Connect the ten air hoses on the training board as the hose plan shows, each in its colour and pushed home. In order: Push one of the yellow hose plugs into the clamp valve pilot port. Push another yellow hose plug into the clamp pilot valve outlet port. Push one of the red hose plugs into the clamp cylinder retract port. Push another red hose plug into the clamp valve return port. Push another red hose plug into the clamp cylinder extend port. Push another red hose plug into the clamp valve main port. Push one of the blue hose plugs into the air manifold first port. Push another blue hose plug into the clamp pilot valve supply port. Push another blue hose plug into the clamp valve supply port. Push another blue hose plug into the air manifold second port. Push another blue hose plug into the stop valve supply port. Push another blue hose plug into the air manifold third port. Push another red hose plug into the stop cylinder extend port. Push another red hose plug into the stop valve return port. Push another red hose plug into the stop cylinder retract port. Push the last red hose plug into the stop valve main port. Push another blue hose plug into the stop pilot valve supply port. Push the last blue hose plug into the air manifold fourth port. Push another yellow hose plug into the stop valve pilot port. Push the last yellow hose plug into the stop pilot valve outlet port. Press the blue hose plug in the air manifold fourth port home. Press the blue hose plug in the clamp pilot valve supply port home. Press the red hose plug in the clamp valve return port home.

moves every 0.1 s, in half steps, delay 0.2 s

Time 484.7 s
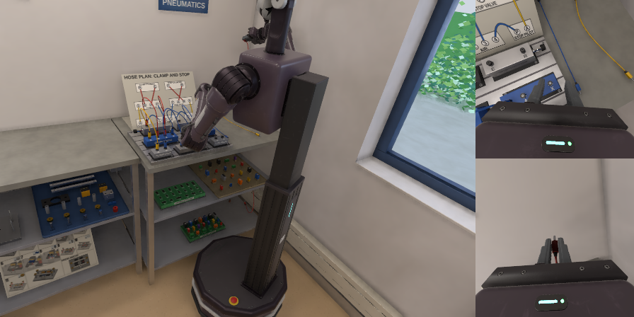C531 R519576732439539569578542546013e596601647 L487663625494582557599500511040e474639515

hold
hold
hold
hold
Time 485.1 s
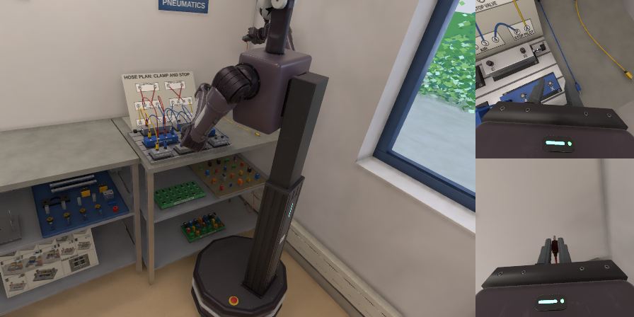C531 R519576732439539569578542546013e596601647 L487663625494582557599500511040e474639515

hold
hold
hold
hold
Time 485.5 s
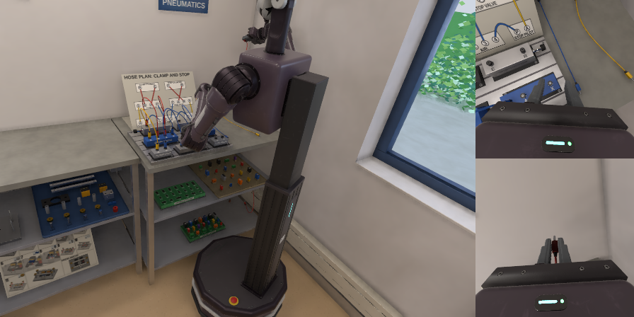C531 R519576732439539569578542546013e596601647 L487663625494582557599500511040e474639515

hold
hold
hold
hold
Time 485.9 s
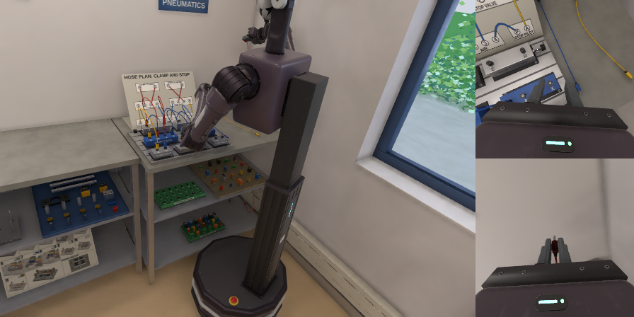C531 R519576732439539569578542546013e596601647 L487663625494582557599500511040e474639515

hold
hold
hold
hold
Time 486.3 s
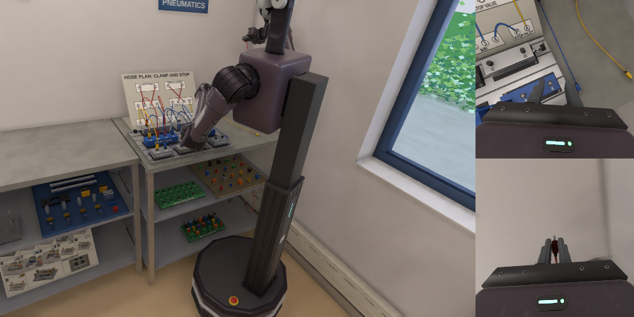C531 R519576732439539569578542546013e596601647 L487663625494582557599500511040e474639515

hold
hold
hold
hold
